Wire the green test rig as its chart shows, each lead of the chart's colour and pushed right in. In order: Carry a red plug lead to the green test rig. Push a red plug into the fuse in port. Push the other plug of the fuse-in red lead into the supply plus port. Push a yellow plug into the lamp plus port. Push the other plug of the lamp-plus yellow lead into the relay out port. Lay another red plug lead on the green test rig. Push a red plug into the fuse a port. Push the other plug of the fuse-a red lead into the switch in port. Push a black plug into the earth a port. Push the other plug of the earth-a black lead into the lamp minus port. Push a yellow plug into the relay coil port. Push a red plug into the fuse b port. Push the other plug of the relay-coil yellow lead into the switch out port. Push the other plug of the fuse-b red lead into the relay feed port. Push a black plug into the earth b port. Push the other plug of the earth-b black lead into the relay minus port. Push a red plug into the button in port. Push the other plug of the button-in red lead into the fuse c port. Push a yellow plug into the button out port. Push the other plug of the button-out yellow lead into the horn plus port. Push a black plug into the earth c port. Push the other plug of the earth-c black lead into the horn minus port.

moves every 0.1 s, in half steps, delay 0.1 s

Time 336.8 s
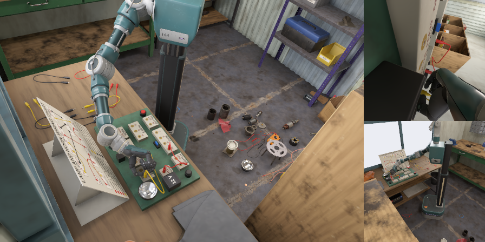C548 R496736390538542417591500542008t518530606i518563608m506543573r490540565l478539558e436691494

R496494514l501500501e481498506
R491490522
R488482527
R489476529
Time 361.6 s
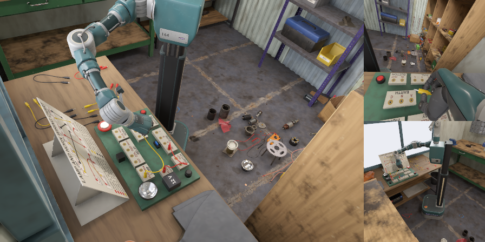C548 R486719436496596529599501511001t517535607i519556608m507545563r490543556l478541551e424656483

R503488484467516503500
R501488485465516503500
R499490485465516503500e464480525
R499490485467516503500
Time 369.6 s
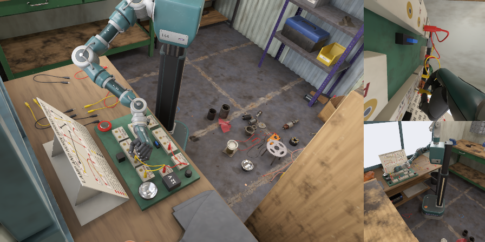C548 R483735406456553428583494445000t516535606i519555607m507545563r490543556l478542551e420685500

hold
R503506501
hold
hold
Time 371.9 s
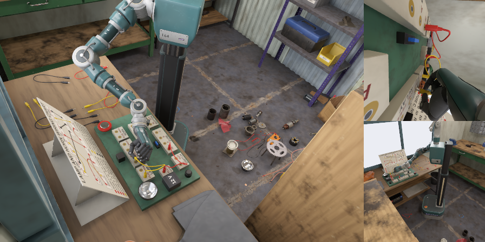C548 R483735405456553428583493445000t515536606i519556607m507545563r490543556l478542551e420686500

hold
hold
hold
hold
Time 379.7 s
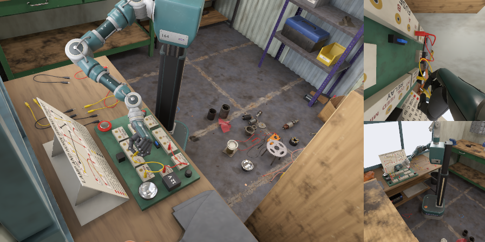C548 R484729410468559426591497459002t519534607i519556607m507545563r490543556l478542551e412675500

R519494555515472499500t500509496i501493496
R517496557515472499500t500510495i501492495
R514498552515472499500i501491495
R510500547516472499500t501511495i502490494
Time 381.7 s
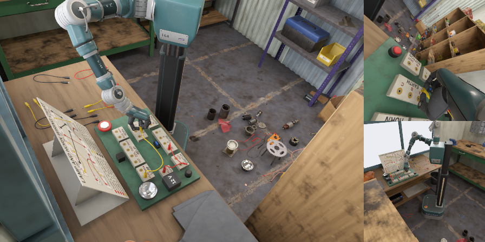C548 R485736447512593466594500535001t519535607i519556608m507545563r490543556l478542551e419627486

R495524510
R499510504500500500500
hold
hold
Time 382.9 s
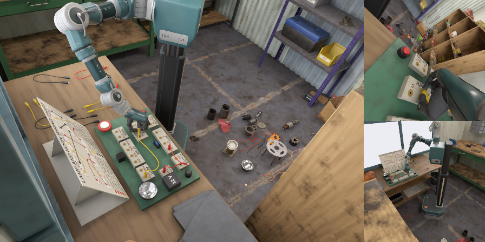C548 R484741449512594467594500535006t519531607i519560608m507545563r490543556l478542551e417632487

Rt500500499i500503500m500499503r500499502l500499501
Rt500501499
Ri499501500m500499505l501497503
R502498499505500502500t499501500m500500506r500497504l501499503
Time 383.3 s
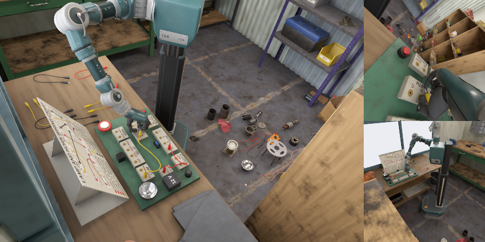C548 R484741449512594467594500535009t519530607i519563608m507544565r490542558l478541552e417632487

R502498499512500504500m500500506r500497504l501499505e515494489
R503498497520500508500m500500505r500497504l501500504e527492480
R501500497525498511500r500500502l501499504
R502498493528498514500r500500502l500500502e542494473
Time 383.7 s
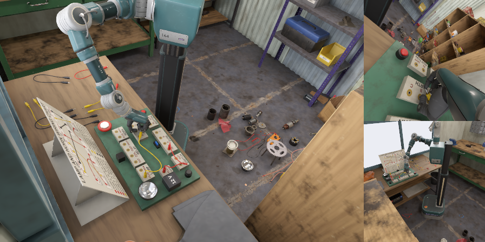C548 R483741449508597479593500536008t518530607i518564608m507543573r490539563l479539558e422630483

R502498495530498513500m500500501r500500502l500500502
R505498496532498512500r500500502e543508473
R504498494532498514500e545516472
R504500494532498514500r500501501
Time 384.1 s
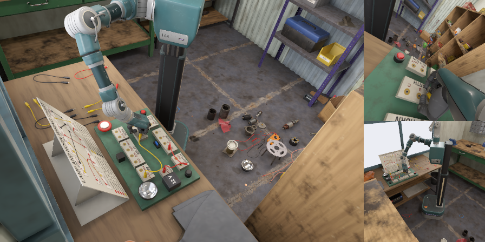C548 R483741448501600498593500537008t518531607i518564608m507543574r490539565l479539559e429630479

R503502497530498513500r500501501e537532479
R506500498530498513500e532538483
R505498496530498513500e532546483
R506498494532498514500e538550483
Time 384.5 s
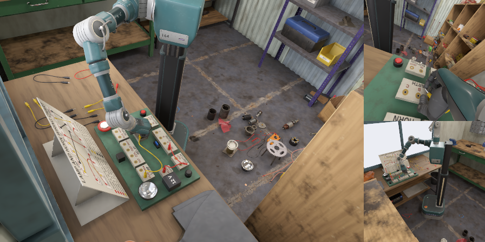C548 R484741448491598520592500538008t518531607i518564608m507543574r490540566l479539560e437635474

R504500494532500514500
R505502496530498513500e539560489
R503498497525498511500
R503502501518498509500e523548499
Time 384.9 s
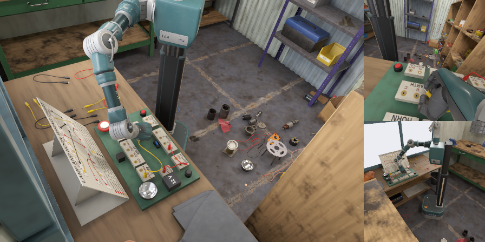C548 R484740447482590541592500540008t518531607i518564608m507543574r490540566l479539560e444645471

R502500499513500506500
hold
R503500501
hold
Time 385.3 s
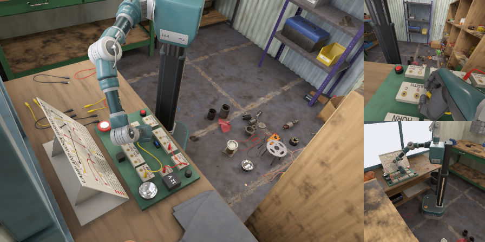C548 R484741447479585548592500540008t518531607i518564608m507543574r490540566l479539560e448652471

hold
hold
hold
hold
R501500502
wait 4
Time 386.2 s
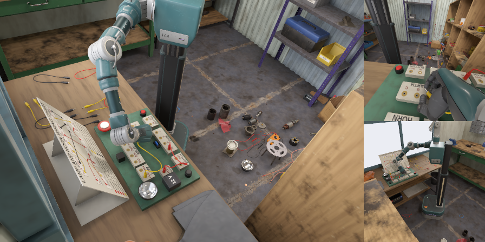C548 R484741447479586547592500540008t518531607i518564608m507543574r490540566l479539560e448652471

R501494504
R501488504e491500503
R501486502500508500500
R502490499500518500500e468510511
R501496497500526500500e459516516
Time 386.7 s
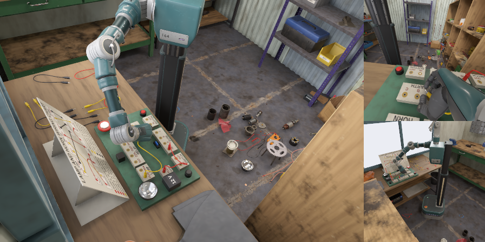C548 R483739447481585548593500537008t518531607i518564608m507543574r490540566l479539560e444651472

R501500497500530500500e458520519
R502500493500530500500
R505498490500530500500e470512517
R504502488500532500500
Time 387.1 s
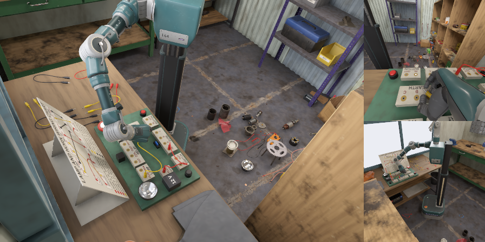C548 R484739446491586551599500517008t518531607i518564608m507543574r490540566l479539560e436654476

R502502487498532501500
R501500485498532501500
R503498484500530500500
R504500486500524500500
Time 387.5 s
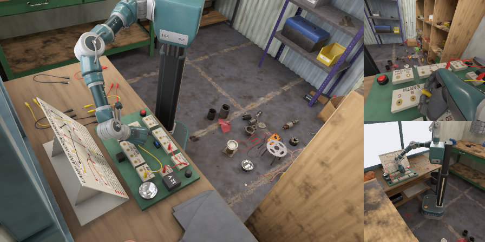C548 R484739443501586552600501497008t518531607i518564608m507543574r490540566l479539560e432654478

R505502490500518500500
hold
hold
hold
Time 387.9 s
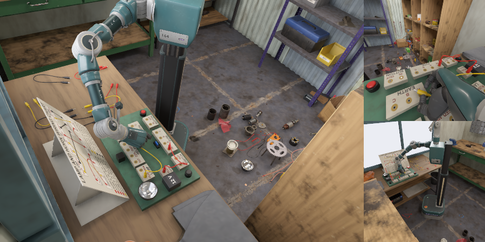C548 R485739441508585551599500484008t518531607i518564608m507543574r490540566l479539560e429655479

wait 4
R503500501500502500500
R503504501
R503508501501502497500
R503512501
R503510501
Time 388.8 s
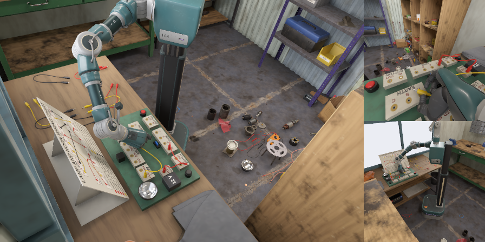C548 R485740441510585552598499483008t518531607i518564608m507543574r490540566l479539560e430656479

hold
R501500502
R501502502
hold
R503502501
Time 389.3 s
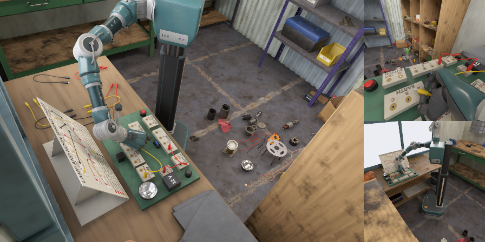C548 R485742441510585552598499483007t518531606i518563608m507543574r490540566l479539560e430657479

R503504501t499499500
R503500501
Ri499500500
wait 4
Rt499501501i500498500
Rt500504500i501495500
hold
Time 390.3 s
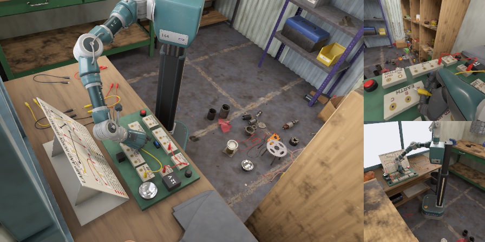C548 R485742440510585552598499483007t518531606i518562608m507543574r490540566l479539560e430657479

Rt500504500i501495500
R503500503i500495500
Rt500498500i500499500
Rt500501498i501497497m500500499r500500499l500500499
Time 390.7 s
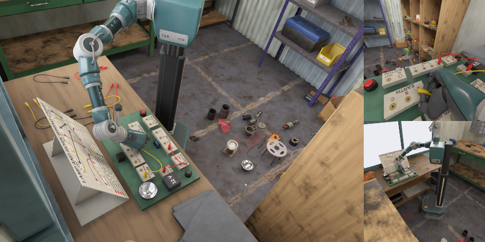C548 R485742440510585552598499483001t518534607i519558608m507543574r490540566l479539560e430657479

R501502504t500505497i501494496m500500497r500500497l501500497
Rt500505498i501496498
Rt499502500m500500497r500500497l501500497
Rt500502499m500500497r500500497l500500498
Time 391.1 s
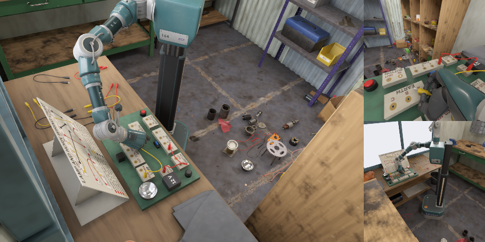C548 R485742441510585552598499483001t518534605i519556607m507543571r490540563l479539557e430657479

Rt500503499i500496499m500500497l500500498
R503502503t500504498i500495498m500500497r500500497l500500498
Rt500503499i500496498m500500497l500501498
Rt500504499i501495498m500500497r500501497l500501498
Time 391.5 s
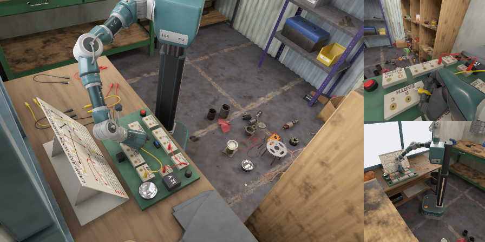C548 R485742441510585552598499483000t518535606i519556607m507543568r490540560l479539555e430657479

Rt500505498m500500497l500501498
Ri501494497r500501498l500501498
Rt500506497i501493496m500501498r500501499
R501500502r500501499l500501499
Rm500501499r500501499
Rr499501499
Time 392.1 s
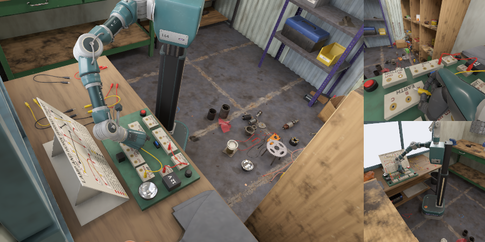C548 R485742441510585552598499483001t518535606i519556607m507544563r490542557l478542551e430657479

Ri501494497r499502499
Ri501493497
hold
R503496501
R503494503
R503488503i501494497
R503480503t500503499i501496498
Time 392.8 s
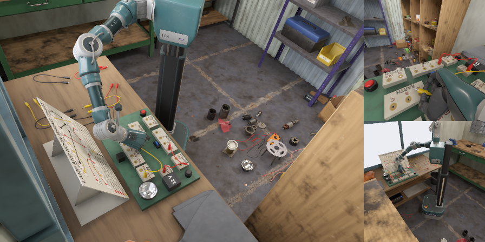C548 R485741441510585552598499483001t518535606i519556608m507545563r490543556l478542551e430656479

R503476501t500502499i501497498r500500501
R503476501m500500501r500499501l501499501
R503484501m500500502r500499501
Rr500499501
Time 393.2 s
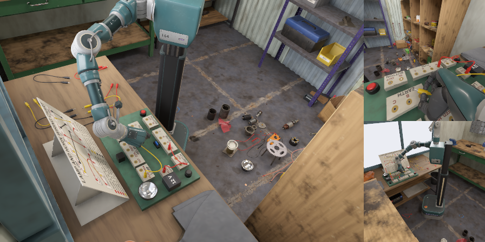C548 R485737441510585552598499483001t518534606i519556608m507545563r490543556l478542551e428654479

hold
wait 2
R503496501
R503492501
R503486501494500502500
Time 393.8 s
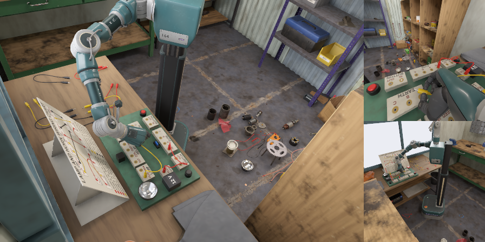C548 R485736441510585552598499483001t518534606i519556608m507545565r490542557l479541552e428653479

R502482499488498502500
R501470497480496503500
R501464497476494504500
R502474499482496502500
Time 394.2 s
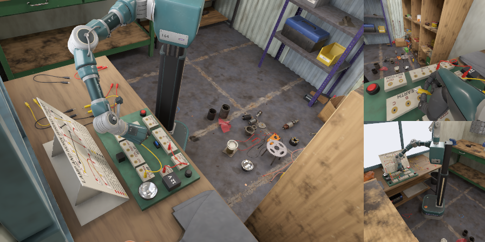C548 R485733440508589545599499484001t518534606i519556608m507545565r490542557l479541552e425649481

R503490501
hold
hold
R503482497486496503500i500496498l500500501
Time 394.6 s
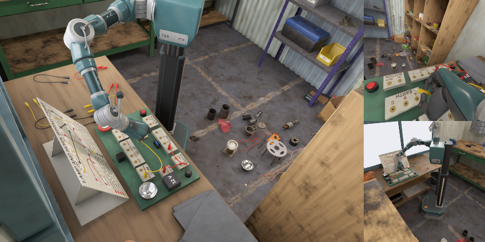C548 R485730439507592538599499486001t518534606i519556608m507545565r490542557l479541552e423645482

R504466492472492503500t500504498i501495497m500500499r500501500l500501500
R502458489463490504500t500505498r500501499
R502466489463490504500t500504498l500501499
R504470486463490504500t500505498i500494497m500500499
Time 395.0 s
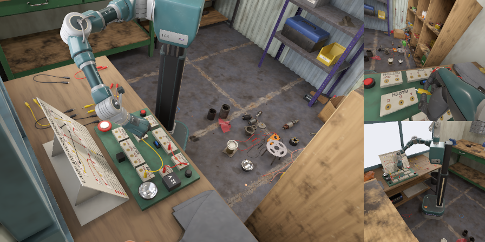C548 R485725437504597523600499491001t518535606i519556607m507545564r490543557l478542552e420639484

R504474486465490503500r500500499l500500499
R501478485465494503500
R501482483463496502500
R504484482462498500500
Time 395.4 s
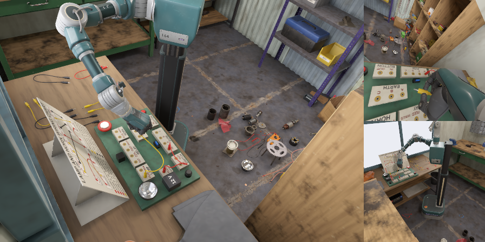C548 R485720433500600498600500497001t517535606i519556607m507545563r490543556l478542551e416633487

R506486479462498500500
R505490477462498500500
R504492475462498500500
R504494473464498500500
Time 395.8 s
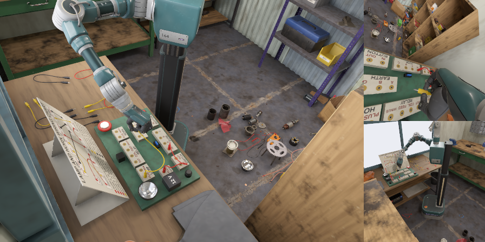C548 R486717427500596471600500499001t517535606i519556607m507545563r490543556l478542551e413629490

R501494472463498502500
R500496475463500502500
R504498480465502502500
R507502483473508501500
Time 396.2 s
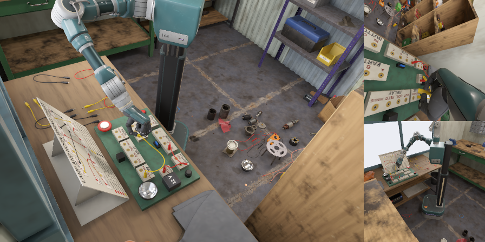C548 R485715420500585448600500500001t517535606i519556607m507545563r490543556l478542551e413627491

R505500484479516501500e554450471
R502500480484522501500t501506497i501493497e545470476
R496506476482528504500t501507497e537492477
R497512473481530506500t501506498i501494497e535506473
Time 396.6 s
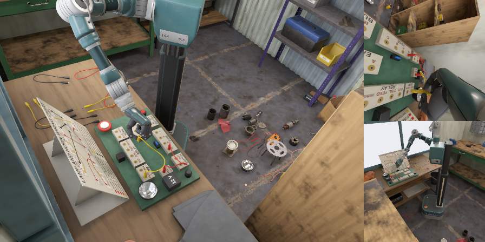C548 R485715415492575434599500488001t517535606i519556608m507545563r490543556l478542551e424618485

R500514475481532506500t501506497e535516471
R500516477480532505500t501508496i502492495
R501516478479532505500t501509496i502491495e530538475
R504520480479532505500t501510495i502490494e522554478
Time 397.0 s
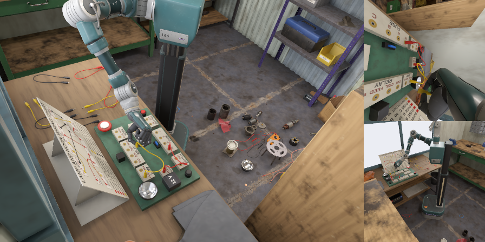C548 R484718410476566429595500468001t517535606i519556608m507545563r490543556l478542551e430620480

R504524486479532505500t501512494i501489493e516566480
R504528492480528505500e509572484
R502538499488518502500e497574492
R501542502t503510494i495492495e487570500
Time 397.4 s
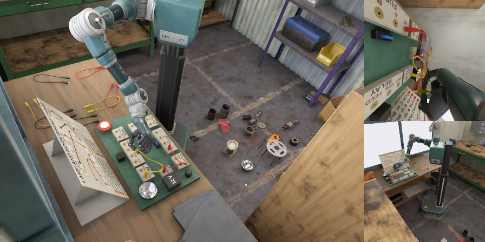C548 R483722406458555427586498449000t516534607i525554608m507545563r490543556l478542551e434632476

R500538500t504506497i494497498m500501499r500501499
R501532502e491544505
hold
R501504502
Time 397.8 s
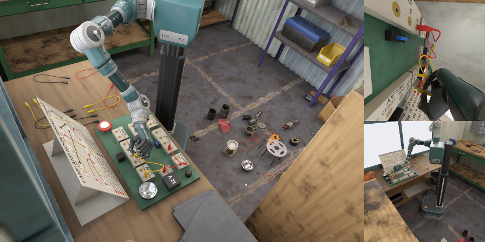C548 R483731406456553428584497446001t518535606i519555608m507546562r490543555l478542551e431644477

R503498501
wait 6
R503498501
hold
hold
R501500496e500508500
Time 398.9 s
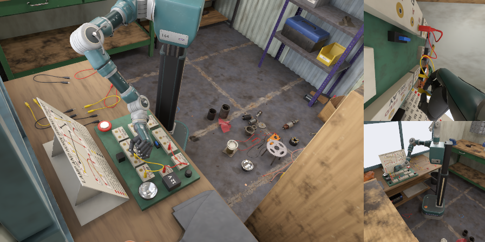C548 R483731406456553428584497446001t518535606i519555608m507546562r490543555l478542551e431644477

R499502492e493516504
R497504491
R497504492e490520508
R499506496
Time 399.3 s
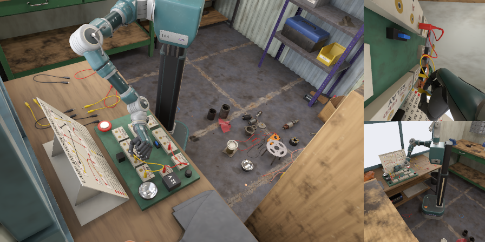C548 R482731405456553428584497446001t518535606i519555608m507546562r490543555l478542551e430646477

R502506499e490524508
R502506499
R501506502e492524507
R501502502
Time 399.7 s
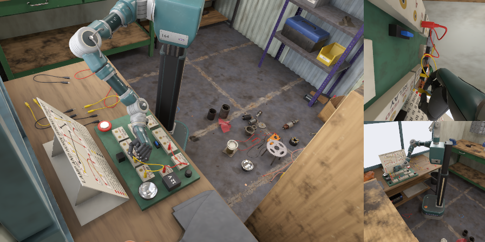C548 R482733404456553428584497446001t518535606i519555608m507546562r490543555l478542551e428650479

hold
hold
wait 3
Re496512506
R501500502
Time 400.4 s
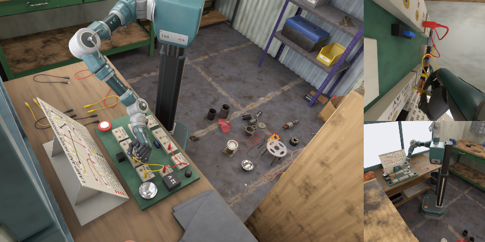C548 R482733404456553428584497446001t518535606i519555608m507546562r490543555l478542551e428652479

Re491518510
R501502502
R501504502e492522509
Re492520509
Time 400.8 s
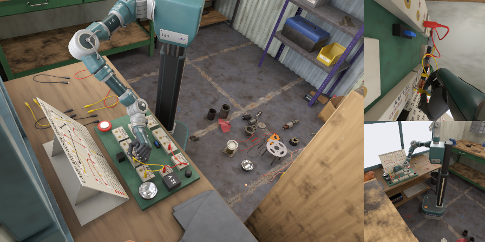C548 R482734404456553428584497446001t518535606i519555608m507546562r490543555l478542551e426654481

R503502501e492520509
R503498501t502508496i501493496e503496497
hold
Rt502509496i501492496
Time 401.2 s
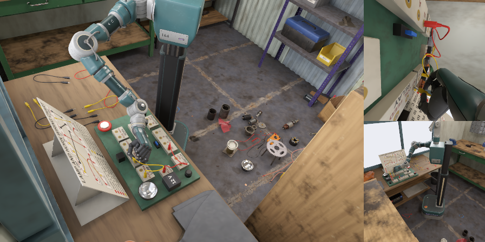C548 R482734404456553428584497446001t518535606i519555608m507546562r490543555l478542551e425657482

hold
hold
hold
Rt501507497i501494497
